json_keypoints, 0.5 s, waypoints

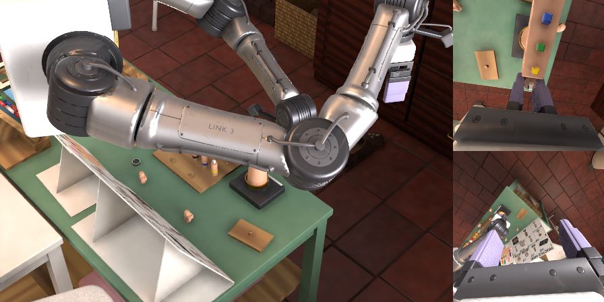R 591 -122 560, 0 0 -100, 0 -100 0, 94. L 440 81 183, -15 22 -96, 82 57 0, 17. Camera 157 -1082 1350, 9 71 -69, 99 -14 -2
{"right": {"points": [590.6, -121.8, 679.9, 590.7, -64.9, 559.8, 590.7, -178.9, 559.9]}, "left": {"points": [458.1, 55.0, 298.5, 454.9, 91.7, 182.9, 424.9, 70.9, 182.8]}}

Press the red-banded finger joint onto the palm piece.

{"right": {"points": [590.4, -121.4, 679.5, 590.4, -64.4, 559.4, 590.4, -178.4, 559.5]}, "left": {"points": [457.9, 56.3, 298.8, 448.1, 87.1, 182.8, 431.7, 75.7, 182.9]}}
